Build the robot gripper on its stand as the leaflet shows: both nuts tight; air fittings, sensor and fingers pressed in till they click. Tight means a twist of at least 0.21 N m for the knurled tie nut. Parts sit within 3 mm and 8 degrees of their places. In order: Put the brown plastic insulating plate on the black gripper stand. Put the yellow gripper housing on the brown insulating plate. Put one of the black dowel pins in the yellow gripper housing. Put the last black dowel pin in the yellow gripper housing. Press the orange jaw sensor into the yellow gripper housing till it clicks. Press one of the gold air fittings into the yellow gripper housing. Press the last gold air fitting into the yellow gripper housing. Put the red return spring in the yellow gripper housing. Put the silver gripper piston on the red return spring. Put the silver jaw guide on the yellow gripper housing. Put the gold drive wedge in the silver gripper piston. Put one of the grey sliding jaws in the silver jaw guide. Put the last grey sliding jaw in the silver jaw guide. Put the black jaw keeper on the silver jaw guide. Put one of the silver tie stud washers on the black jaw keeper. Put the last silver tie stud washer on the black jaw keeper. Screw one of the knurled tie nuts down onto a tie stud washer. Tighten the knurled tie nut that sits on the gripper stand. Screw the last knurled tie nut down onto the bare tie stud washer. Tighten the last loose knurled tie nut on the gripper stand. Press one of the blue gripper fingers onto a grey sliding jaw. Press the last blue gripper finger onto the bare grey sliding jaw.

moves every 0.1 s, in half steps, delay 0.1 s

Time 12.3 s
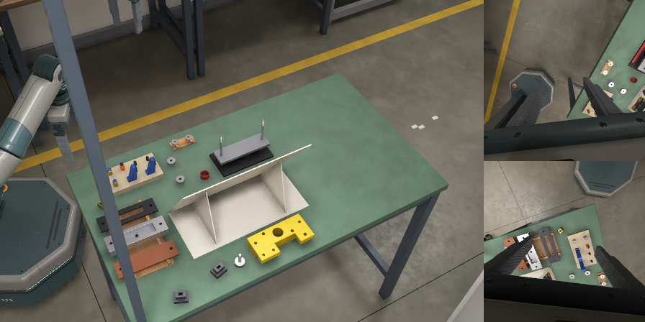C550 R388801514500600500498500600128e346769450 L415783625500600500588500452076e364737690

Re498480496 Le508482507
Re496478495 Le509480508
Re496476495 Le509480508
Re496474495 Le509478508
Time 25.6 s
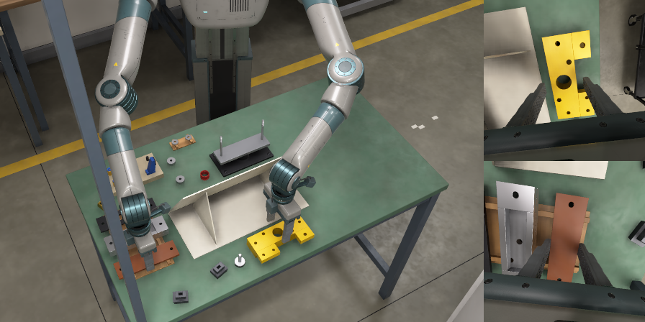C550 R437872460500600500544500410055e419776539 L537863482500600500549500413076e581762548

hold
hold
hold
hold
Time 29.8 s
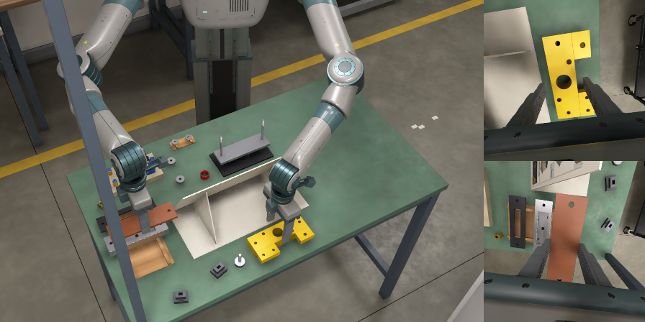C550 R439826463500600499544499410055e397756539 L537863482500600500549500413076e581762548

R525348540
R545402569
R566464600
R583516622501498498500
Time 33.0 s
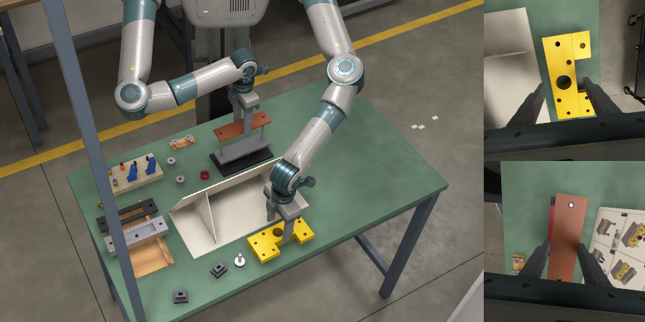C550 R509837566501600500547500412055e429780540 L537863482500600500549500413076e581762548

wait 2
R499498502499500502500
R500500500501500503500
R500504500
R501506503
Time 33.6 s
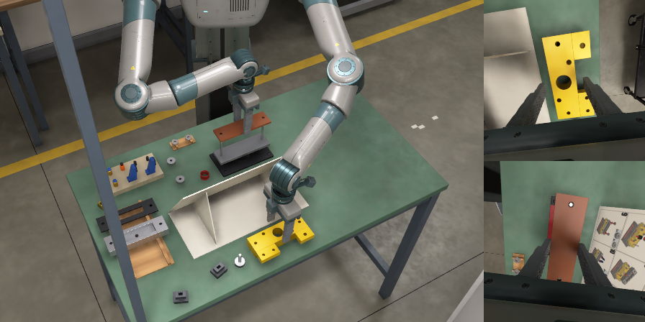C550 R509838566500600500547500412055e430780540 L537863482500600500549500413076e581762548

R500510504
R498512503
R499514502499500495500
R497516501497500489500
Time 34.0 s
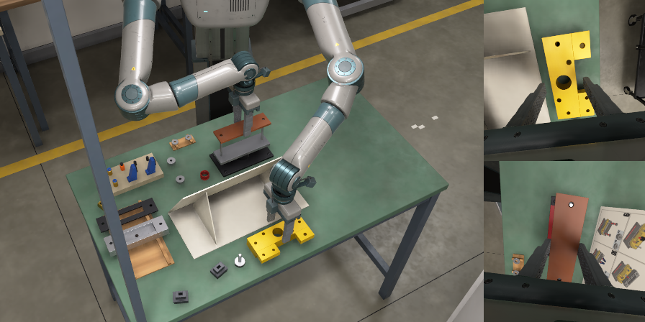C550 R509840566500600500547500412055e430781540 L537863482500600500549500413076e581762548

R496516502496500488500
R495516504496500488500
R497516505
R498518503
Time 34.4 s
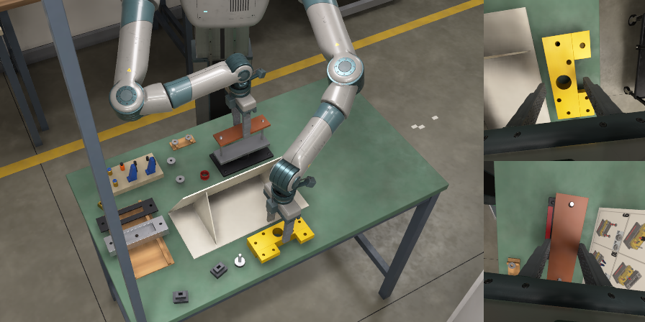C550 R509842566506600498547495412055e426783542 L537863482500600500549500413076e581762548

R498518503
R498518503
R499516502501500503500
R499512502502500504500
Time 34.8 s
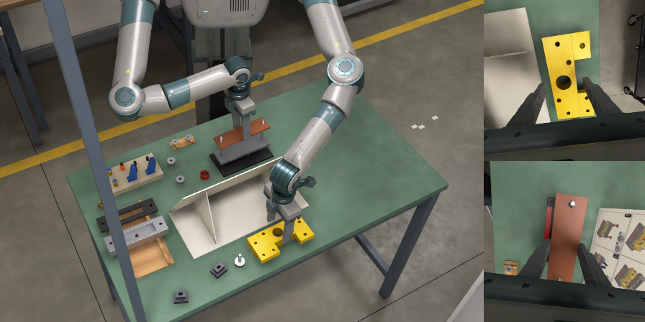C550 R509846566507600498547495412055e424785543 L537863482500600500549500413076e581762548

R499508502
R499502502501500503500
hold
hold
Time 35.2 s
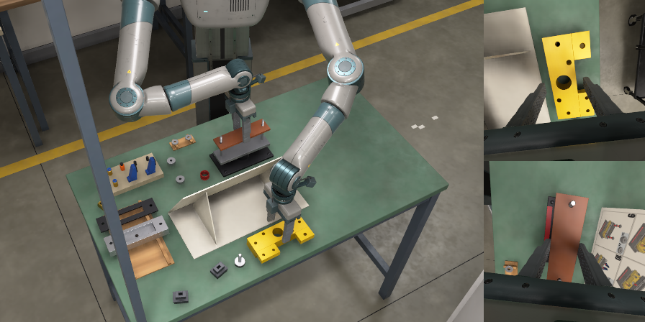C550 R509847566505600499547496412055e425786543 L537863482500600500549500413076e581762548

hold
R499512502501500505500
R501528503503500511500
R501546503503500511500
R501556503
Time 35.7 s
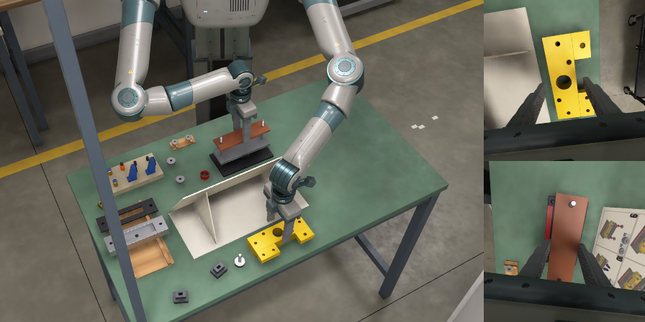C550 R509849566503600500547498412055e426786544 L537863482500600500549500413076e581762548

R499556502
R499552502
R499540502
R499528502
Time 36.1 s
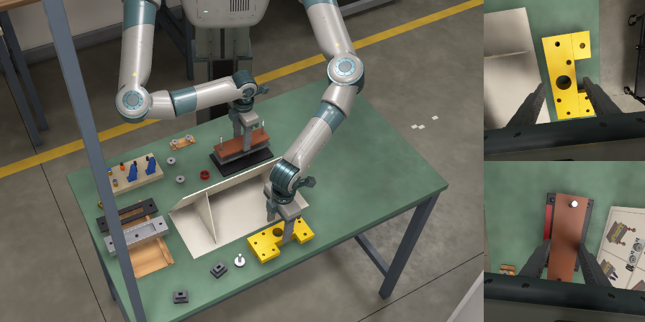C550 R509858566500600500547501412055e428790546 L537863482500600500549500413076e581762548

R499516502
R499508502
R499504502
hold
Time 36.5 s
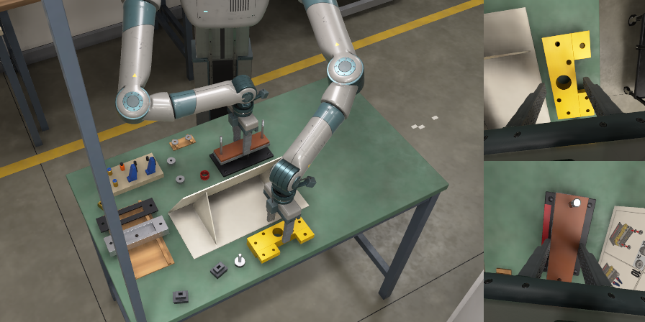C550 R509863566500600500548500412055e427792547 L537863482500600500549500413076e581762548

hold
R499502502500500500514
R499502502500500500513
hold
hold
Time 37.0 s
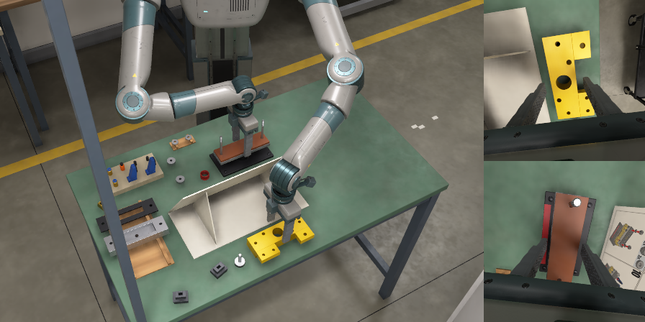C550 R509863566500600500548500412068e427792547 L537863482500600500549500413076e581762548

R496490502 L500500504
R489476503 L500508504
R477450500 L500520507501500498500
R462418498 L500530504
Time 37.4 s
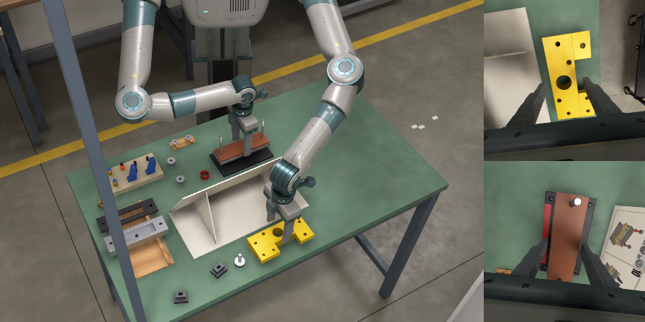C550 R509862566500600500548500412068e427792547 L537863482500600500549500413076e581762548

R449388495 L500534504
R438366495 L498532503
R422368493 L498526503
R402388493 L500518504
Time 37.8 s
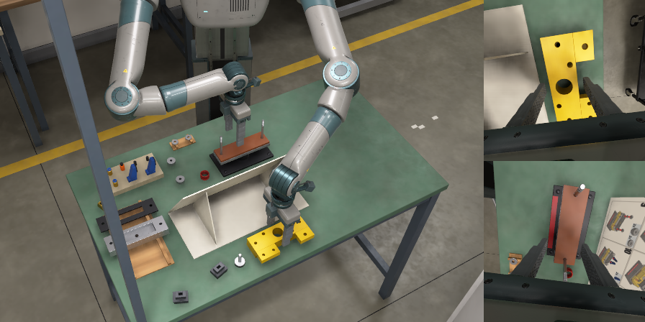C550 R502846565500600500547500412068e420784543 L537869482500600501549500413076e578766548

R378432490501500503461 L501510503
R358480488
R345518487 L499498502498500499460
R340536486 L499496502498500499460
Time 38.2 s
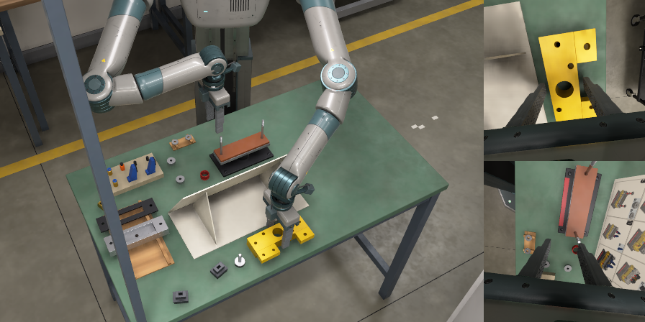C550 R487833564500600500548500412055e402774543 L537872482500600501549500413076e577768549

R338544487 L501496503498500499460
R339546485 L501496503500500500490
R342550487 L501496503500500500490
R345554487e360462617 L501496503500500500490
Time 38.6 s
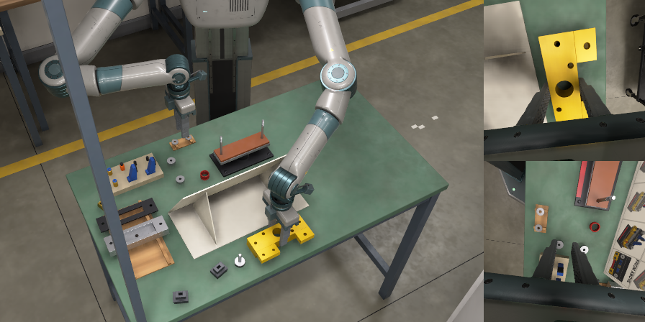C550 R460838561500600500547500412029e373771557 L537872482500600500549500413056e577768549

R364570489e391472605
R394592490e427492582
R428598496
R457580498
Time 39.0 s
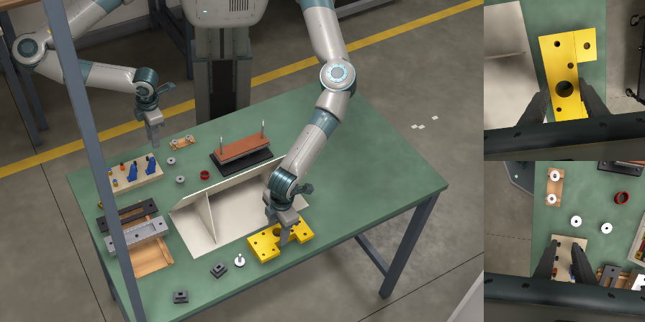C550 R434851558500600501548501412029e353767575 L537872482501600500549500413056e577768549

R477552500
R490526501
hold
hold
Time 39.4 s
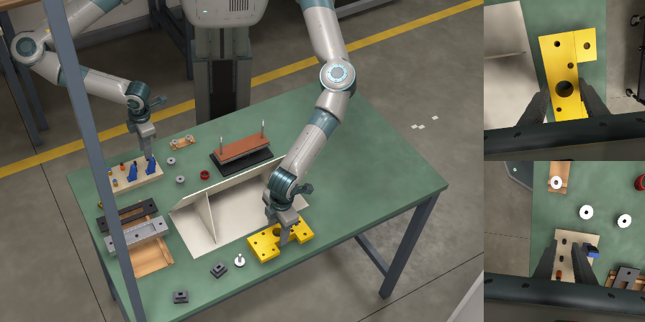C550 R428862557500600501548501412029e351769580 L537872482501600500549500413056e577768549

hold
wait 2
R503498502
R504498500
hold
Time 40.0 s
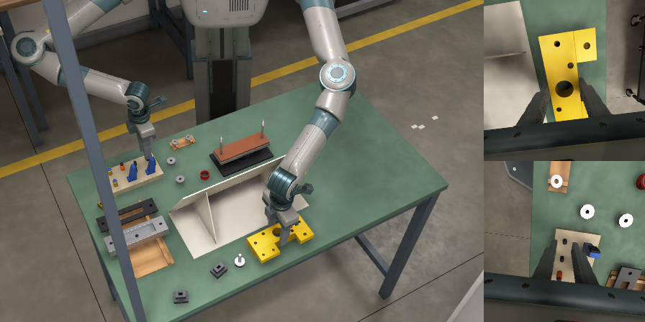C550 R428862557499600500547500412029e351769580 L537872482501600500549500413056e577768549

hold
hold
L501482503
L501462503
R502496504 L501428503
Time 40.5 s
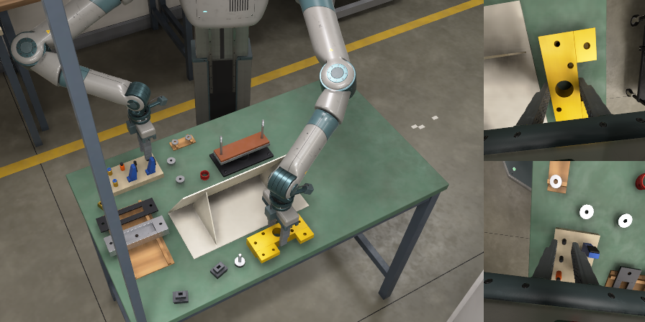C550 R428862557499600500547501412029e351770580 L537871482501600501549500413056e577768549

L502400501e532438493
L502396504e528440491
L501414505e519452492
L501444505e508472495
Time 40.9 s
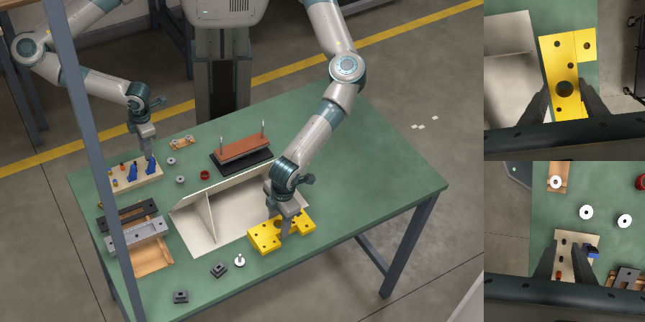C550 R428862557499600500547500412029e351769580 L537858482501600500549500413056e582760548

L501470503e498488496
Le495496497
hold
hold
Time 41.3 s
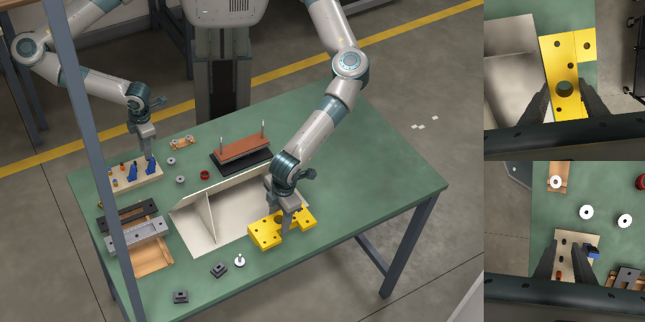C550 R428862557499600500547501412029e351769580 L537854482500600501549500413056e584756547

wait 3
L502490504
hold
hold
L506476506497504501500
L511458509497508501500
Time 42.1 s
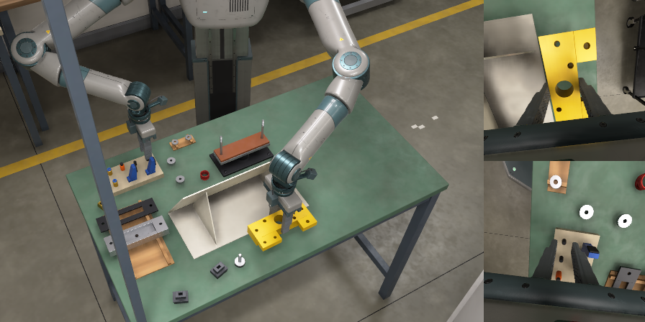C550 R428862557499600500547501412029e351770580 L537854482500600501549500413056e584756547

L521422515498518499500
R502498504 L532390521500526500500e548436505
L540360526500534500500e559416510
Re505502496 L544344531500538500500e564408517
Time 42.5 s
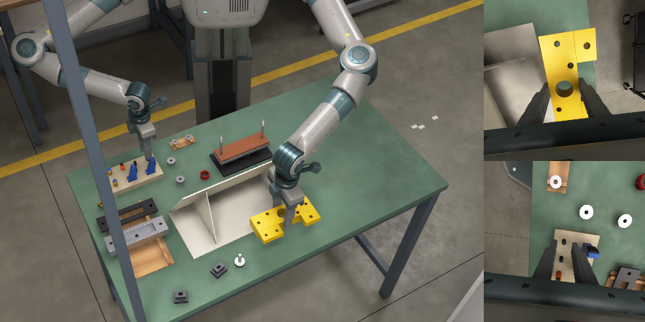C550 R428862557499600500547501412029e351770580 L540845484501600500542500409056e590750548

L545334534500542500500e566404523
L544332536500542500500e562410528
L545330538500544500500e555410528
L545340546500548500500e557414537
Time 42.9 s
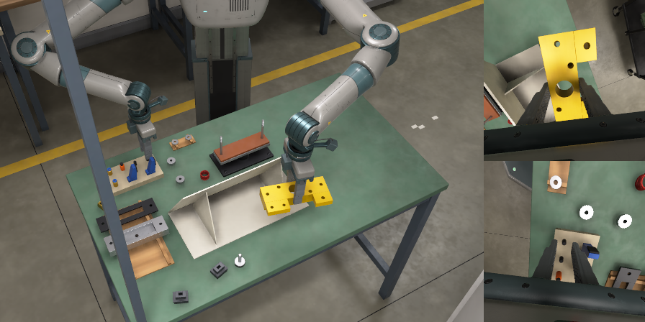C550 R429862557499600500547501412029e351769580 L547820488501600500520500402056e602735552

L554370570498568499500e572434548
L559410600498590499500e589458562
L545454632501610498500e593478570
L520480650501622498500e582492565
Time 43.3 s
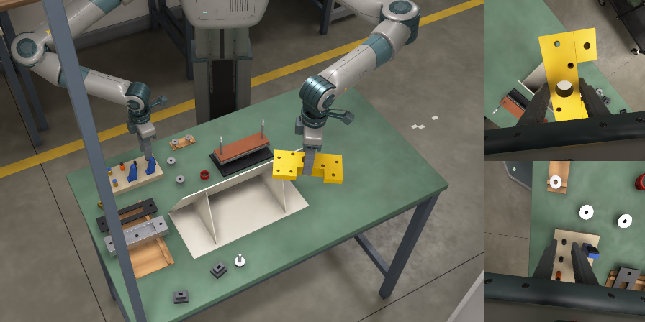C550 R428862557500600500547500412029e351770580 L555799498501600499484499401056e614723560

L482494655501626498500e553502543
L449498651501628498500e530502525
L421500644501630498500e500500500
L406506637503630499500e482506483
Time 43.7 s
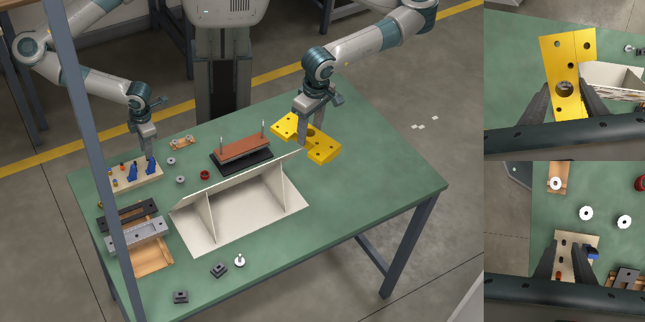C550 R429862557499600500547500412029e351770580 L555798522501600498423499436056e625722569

L397522625502624501500e462514466
L397542613502618501500e444526453
L400568601502610501500e429544444
Re504502498 L401588592503604499500e419560437
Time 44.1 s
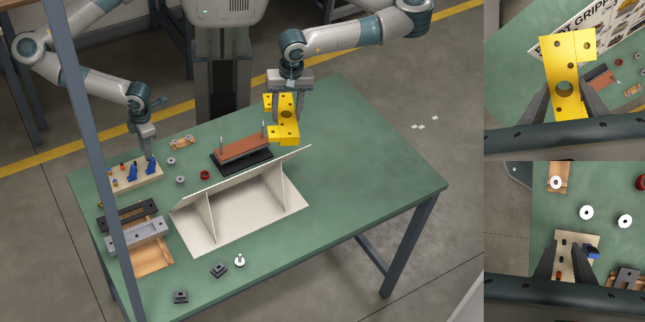C550 R428862557499600500547500412029e351770580 L541801540501600497400500494056e621724565

L403600584503600499500e408570436
L402602581502596501500e402574442
L408598576502592501500e402570449
L416588571502582501500e405568457
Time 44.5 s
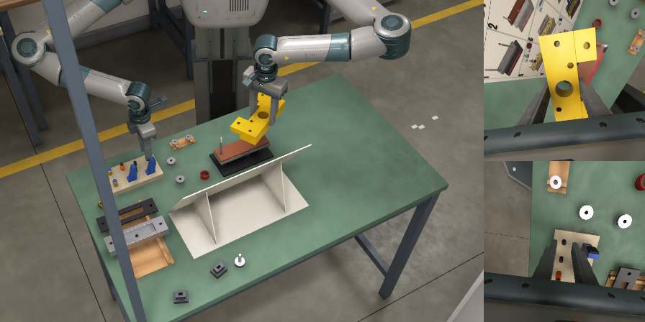C550 R429862557499600500547501412029e351770580 L523819556500600498418501558056e606735554

L434568556502564501500e421552469
L455546541502546501500e444536481
L475520522e468518490
L491504511500512500500e489506496
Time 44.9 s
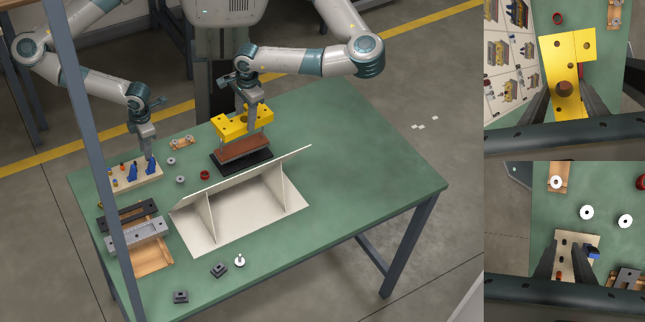C550 R428862557499600500548500412029e351770580 L511832565499600498448501585056e591745548

L499496506e498502499
Le500498500
hold
hold
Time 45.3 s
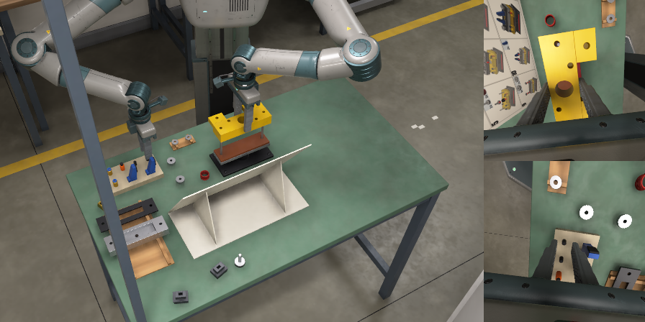C550 R429862557499600500548500412029e351770580 L509834566499600498452501588056e589746548

hold
L501492503502500501500
L502492501
hold
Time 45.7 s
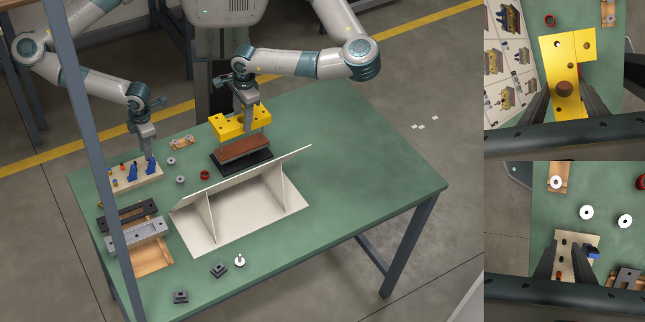C550 R428862557499600500547500412029e351770580 L509834566499600499453501588056e589746548

hold
hold
L502492504
L502492504501500503500
L504496505
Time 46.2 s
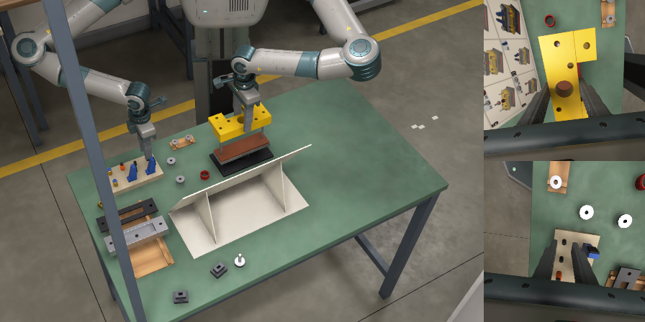C550 R428862557499600500547500412029e351770580 L509834566499600499452500588056e590746548

L502500504
L502504504
L501506503
L501508503499500497500
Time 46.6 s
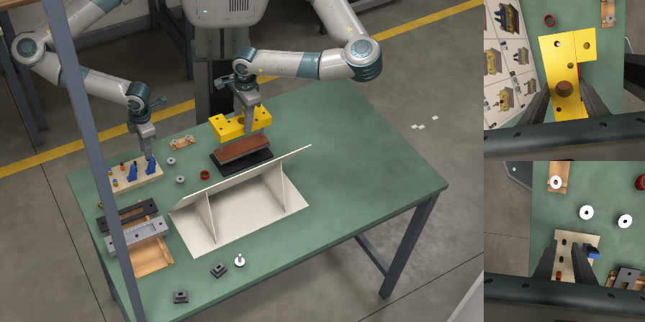C550 R428862557499600500547500412029e351770580 L510835566498600499453500588056e591747548

L500512504
L500514504498500496500
L500514504499500497500
L500512504499500497500
